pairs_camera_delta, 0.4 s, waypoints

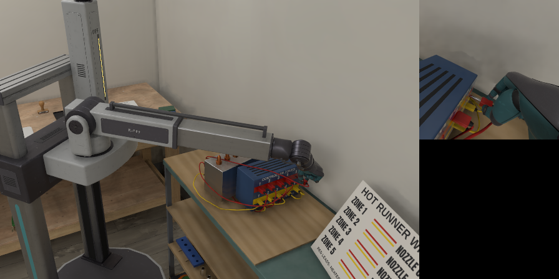R 366 160 1619, -17 73 66, 87 -20 45, 0, tips 14 39 121, 16 63 122, 7 32 70, -8 29 64, -17 31 57. Base. Camera 1884, 1 -88 -48

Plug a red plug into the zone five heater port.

position x=-3 y=-1 z=+3 rotation rx=+0.0 ry=+1.5 rz=+1.0 grip=+1 thumb thumb_x=+6 thumb_y=+35 thumb_z=-21 index index_x=+9 index_y=-42 index_z=-22 middle middle_x=+0 middle_y=+0 middle_z=+0 ring ring_x=+0 ring_y=+0 ring_z=-1 little little_x=+0 little_y=+0 little_z=+1 | base forward=+0 left=+0 turn_left=+0.0
